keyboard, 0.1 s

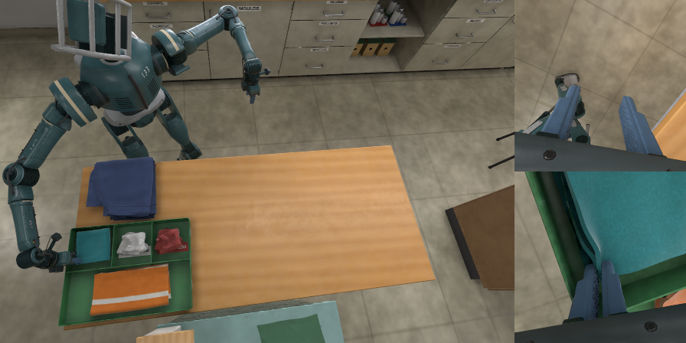R -652 1292 107, 25 97 3, 96 -26 14, 6. L 58 1147 873, 0 100 -1, 35 -1 -94, 44. Base. Camera 1323, 7 92 38, 100 -8 0

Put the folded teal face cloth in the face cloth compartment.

R> z13
